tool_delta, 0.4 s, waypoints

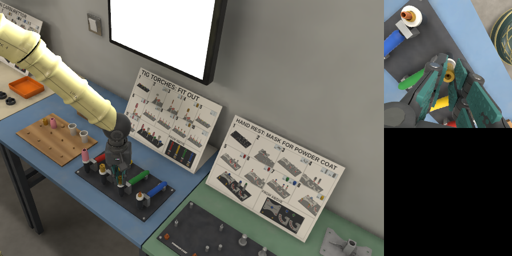R -162 905 779, 1 100 1, -100 1 -7, 13. Base. Camera 1026, 6 64 76, 100 -10 0

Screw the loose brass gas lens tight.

R500500500500500500510 B500500500
